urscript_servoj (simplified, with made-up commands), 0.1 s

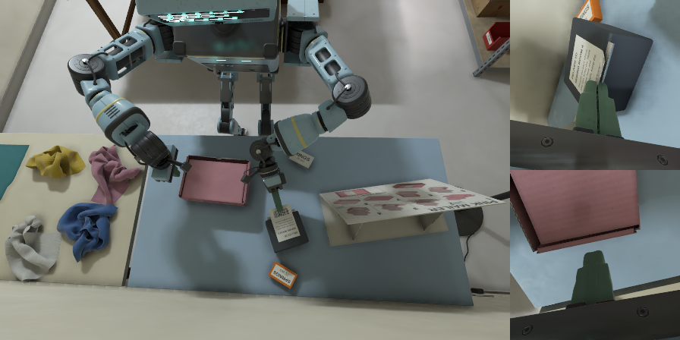R joints 146 26 -109 82 111 -85 -37, 583 -149 148, 0 0 -100, 100 -1 0, 0. L joints 139 30 -121 106 36 -80 24, 662 211 93, 80 33 -50, -46 -19 -87, 0. Torso joints 306. Base. Camera 845 197 980, -33 -9 -94, -9 99 -6
right: servoj([2.5537, 0.4565, -1.8979, 1.4371, 1.9432, -1.4813, -0.6520])
right: rq_move(255)
left: servoj([2.4231, 0.5255, -2.1079, 1.8507, 0.6215, -1.3973, 0.4106])
left: rq_move(255)
set_torso([0.306])
set_base([0.000, 0.000, 0.0000])

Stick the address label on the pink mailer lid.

left: servoj([2.4224, 0.5259, -2.1065, 1.8517, 0.6256, -1.3949, 0.4094])
set_base([0.000, 0.000, -0.0001])
